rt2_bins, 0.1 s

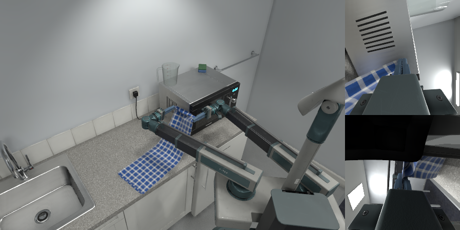R 457 439 1150, -71 71 -4, 3 -3 -100, 3. L 573 591 1150, 80 -61 -4, -5 -13 99, 1. Camera -704 448 2107, 78 9 -62, 12 -99 0

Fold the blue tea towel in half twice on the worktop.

0 123 134 128 128 128 128 254 122 133 128 128 128 128 255
